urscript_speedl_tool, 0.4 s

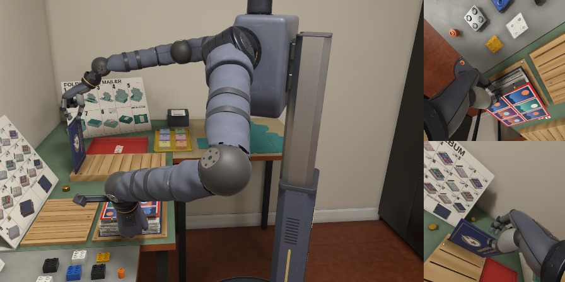R -524 401 1317, -6 100 -1, -99 -6 -12, 14, tips 15 33 125, 24 61 125, 7 62 126, -9 40 67, -22 39 60. L -224 569 877, -11 40 91, -16 -91 38, 0, tips 16 -39 125, 17 -53 126, 7 -46 63, -10 -44 56, -23 -42 51. Base. Camera 631, 1 35 94, 100 -2 0

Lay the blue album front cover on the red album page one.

speedl(in_tool([-0.002, -0.001, 0.048, 0.00, 0.00, 0.00]), a=5) # right
rq_move(219) # right
set_thumb([0.000, 0.000, 0.000]) # right
set_index([0.000, 0.000, 0.000]) # right
set_middle([0.000, 0.000, 0.000]) # right
set_ring([0.000, 0.000, 0.000]) # right
set_little([0.000, 0.000, 0.000]) # right
speedl(in_tool([0.000, 0.000, 0.000, 0.00, 0.00, 0.00]), a=5) # left
rq_move(255) # left
set_thumb([0.000, -0.004, 0.000]) # left
set_index([0.000, 0.004, 0.001]) # left
set_middle([0.000, 0.000, 0.000]) # left
set_ring([0.000, 0.000, 0.000]) # left
set_little([0.000, 0.000, 0.000]) # left
set_base([0.000, 0.000, 0.000])
